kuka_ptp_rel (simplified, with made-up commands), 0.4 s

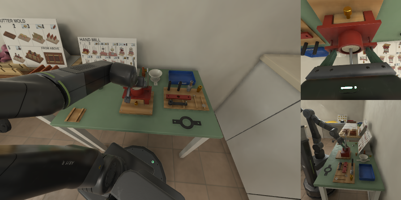R joints 71 2 111 8 28 -11, 147 -410 136, 26 -58 -77, 91 42 0, 93. Torso joints 239. Base. Head -61 50. Camera -134 -68 526, 31 -56 -77, -88 -48 0

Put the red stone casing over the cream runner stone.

PTP_REL {A1 0.10, A2 -0.45, A3 -0.07, A4 -0.01, A5 0.52, A6 -0.04}
GRIP(94.4)
